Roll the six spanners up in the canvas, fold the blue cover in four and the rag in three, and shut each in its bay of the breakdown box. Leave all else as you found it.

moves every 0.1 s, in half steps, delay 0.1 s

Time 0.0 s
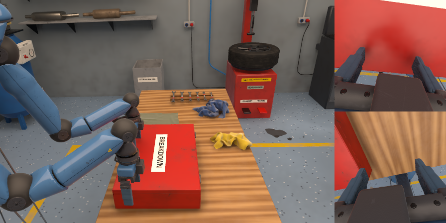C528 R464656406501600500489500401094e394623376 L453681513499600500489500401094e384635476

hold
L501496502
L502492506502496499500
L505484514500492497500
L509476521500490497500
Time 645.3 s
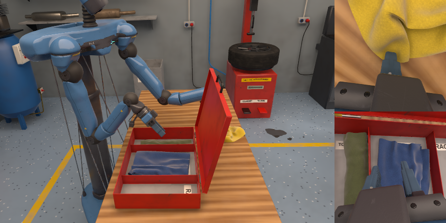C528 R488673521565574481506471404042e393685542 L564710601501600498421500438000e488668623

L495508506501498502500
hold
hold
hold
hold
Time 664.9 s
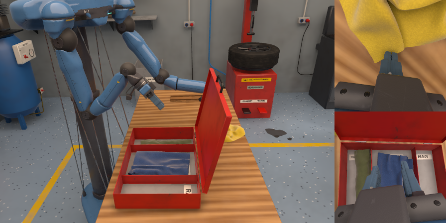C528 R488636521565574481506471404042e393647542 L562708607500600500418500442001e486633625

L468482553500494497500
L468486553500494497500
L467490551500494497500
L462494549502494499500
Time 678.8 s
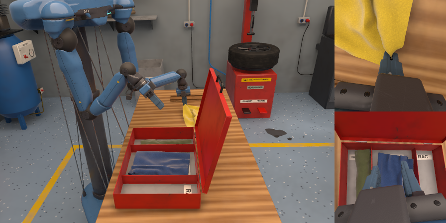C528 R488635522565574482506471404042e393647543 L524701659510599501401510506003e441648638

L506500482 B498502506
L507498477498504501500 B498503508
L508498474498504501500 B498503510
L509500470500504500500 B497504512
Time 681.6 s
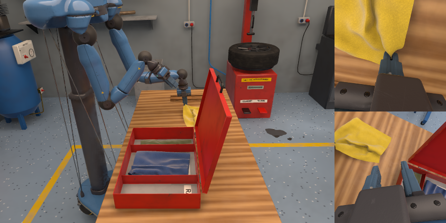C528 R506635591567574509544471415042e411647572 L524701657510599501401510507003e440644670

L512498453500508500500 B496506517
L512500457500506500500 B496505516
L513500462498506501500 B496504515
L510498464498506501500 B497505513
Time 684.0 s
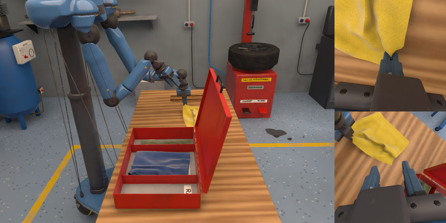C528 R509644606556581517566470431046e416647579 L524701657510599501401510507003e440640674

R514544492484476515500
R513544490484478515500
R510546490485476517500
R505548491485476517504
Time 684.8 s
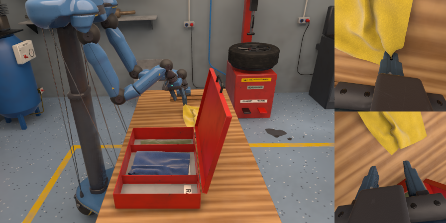C528 R514664602530595513590476465051e425644580 L524701657510599501401510507003e440640674

R508544491484478515500
R505542491485478514503
R504536492487480513500
R503532490489484511500
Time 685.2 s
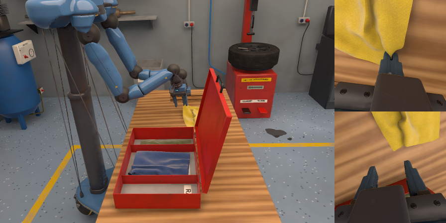C528 R515674601517598506597484484054e431643581 L524701657510600501401510507003e440640674

R502526493492486509500
R502520496494490505500
R500510497497494502500
R499502498498498501500
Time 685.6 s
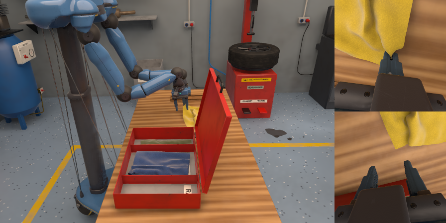C528 R516679599511599501599490494054e434641582 L524701657510600501401510507003e440640674

hold
R500498500
hold
hold
R506514505500496500500
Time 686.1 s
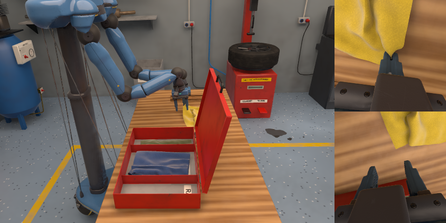C528 R516679599510599501599490494054e434641582 L524701657510600501401510507003e440640674

R513528507500492503503
R516536508500490503500
R519542508500486503500
R519550508500484503500
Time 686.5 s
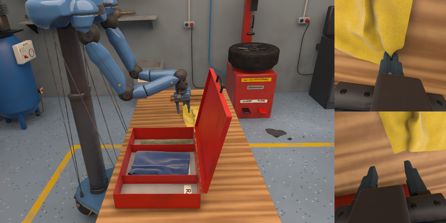C528 R519687601508600501600492503054e437640583 L524701657510599501401510507003e440640674

R519554508500484503496
R515554509500486503500
R512550509500486503500
R509542505500488503500
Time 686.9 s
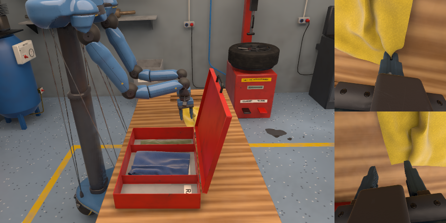C528 R523700603505600501599495514050e442637584 L524701657510600501401510507003e440640674

R507532502501490502500
R504522502
R501516502500496500500
R498508501
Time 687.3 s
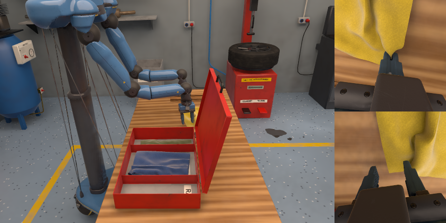C528 R524705603503600502598496519050e444636585 L524701657510600501401510507003e440640674

hold
hold
hold
R502506499
R504512499
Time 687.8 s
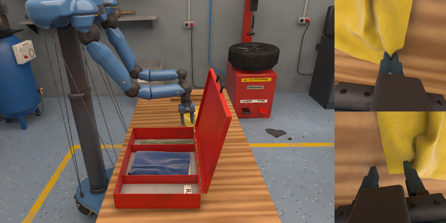C528 R524706603503600502598496520050e444636585 L524701657510600501401510507003e440640674

R507512499
R510512500
R510512500
R510508500
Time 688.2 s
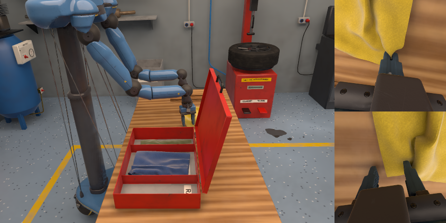C528 R526709603503600502598497520050e447634585 L524701657510600501401510507003e440640674

R507506502
R501506502
R500506500
hold
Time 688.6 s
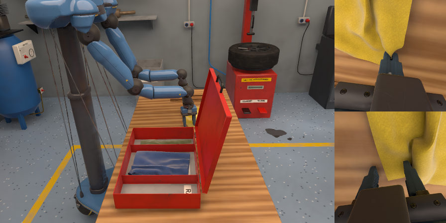C528 R527710603503600502598497520051e449633586 L524701657510600501401510507003e440640674

hold
hold
R500506500500500500493
hold
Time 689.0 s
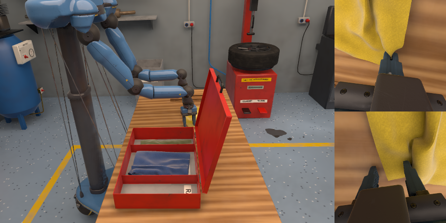C528 R527710603503600502598497520051e449633586 L524701657510599501401510507003e440640674

hold
hold
hold
hold
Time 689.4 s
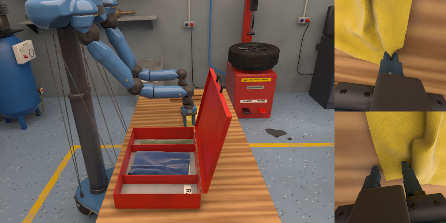C528 R527710603503600502598497520043e449633586 L524701657510599501401510507003e440640674

R502506499502500499494
R506506501
R508506501499500498494
R511506501
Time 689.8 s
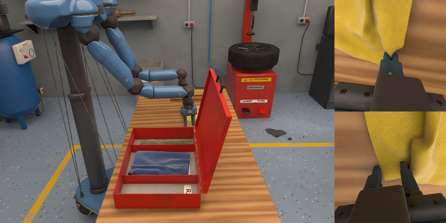C528 R527710603503600502598497520038e450633586 L524701657510599501401510507003e440640674

R508506501502500499493
R510506500
R507506499500500497493
R508506501
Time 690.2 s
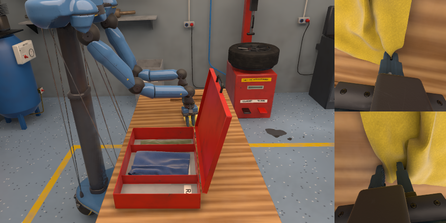C528 R529710604503600502598496520026e451632586 L524701657510599501401510507003e440640674

R506506501500500500494
R508506501502500499500
R508506501502500499496
R507506502
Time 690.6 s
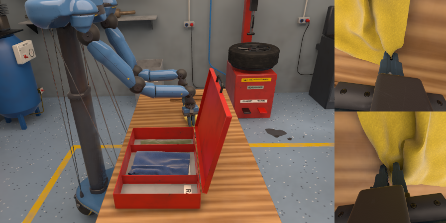C528 R530710604505600502598495520013e452631586 L524701657510599501401510507003e440640674

R504504502499500498495
R504504502
R506504501502500499500
R507504499
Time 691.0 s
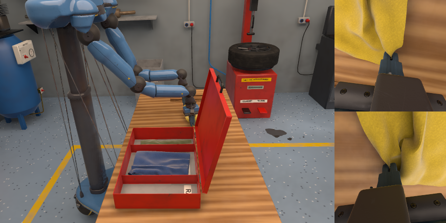C528 R532710604506600502598494520003e453630587 L524701657510599501401510507003e440640674

R506504501
R503504500500500500500
hold
hold
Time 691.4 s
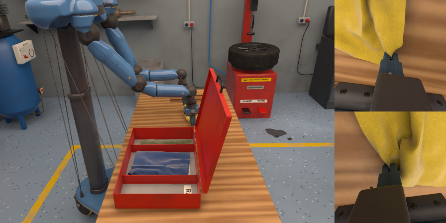C528 R533710605507600502598493520003e454630587 L524701657510599501401510507003e440640674

R500498500 L500496500
R500486500e498484501 L500482500e500482500
R500468500e500466500 L500466500e500464500
R497456500e500458500 L500456500e502456499
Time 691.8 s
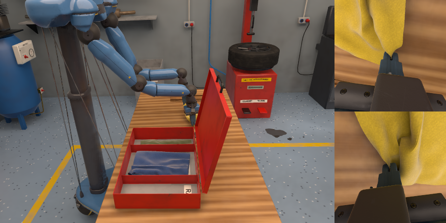C528 R533708605507600502598493520003e454629587 L524698657510600501401510507003e440639674

R497458500e500458500 L498460501e500458500
R497470500e501464502 L500470500e500466500
R500486500e501482502 L500486500
L500498500
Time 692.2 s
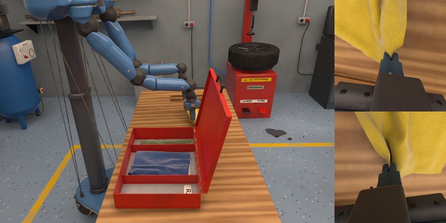C528 R533700605507600502598493520003e454619587 L524691657510599501401510507003e441630674

hold
hold
hold
hold
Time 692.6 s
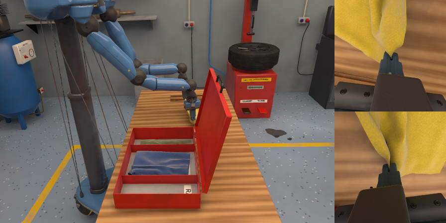C528 R533700605506600502598493520003e454619587 L524691657510600501401510507003e440630674

R500482500 L500490500500498500500
R503464500499500498500 L502480499500494500500
R504452499 L502470499499492498500
R503446498498500497500 L500464497499490498500
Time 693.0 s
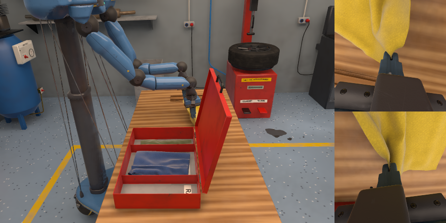C528 R534693605507600502598492520003e452620586 L525687657510599501401510504003e440630674

R504436499 L500460497499490498500
R506430501499500496500 L502456496499490498500
R507430499498500494500 L502452496498488497500
R503434498498500494500 L503450498498488497500
